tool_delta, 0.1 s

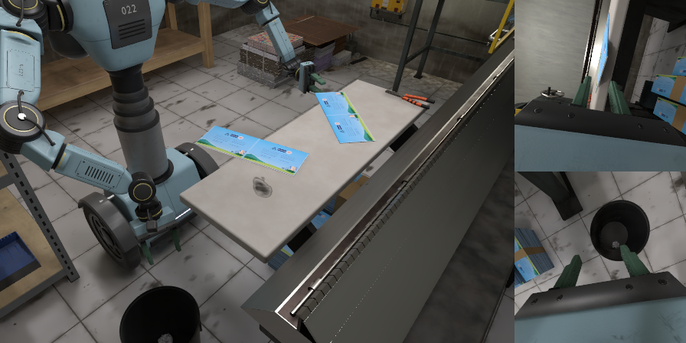R -259 819 625, 19 94 -29, -83 0 -56, 71. L 242 613 1231, 45 0 -89, 0 100 0, 33. Camera 1315, 0 64 77, 100 0 0

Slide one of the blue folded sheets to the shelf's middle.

R500500500500500500499 L501500520
